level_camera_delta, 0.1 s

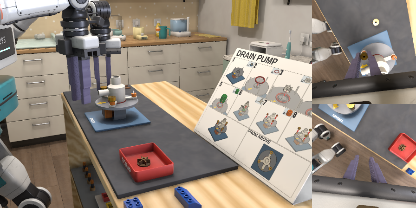R -204 254 812, 0 100 0, 74 0 -68, 34. L -186 296 1072, 0 100 0, 99 0 15, 23. Camera 416, 0 32 95, 100 0 0

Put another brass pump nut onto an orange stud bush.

R500500500 L501502500500500500477
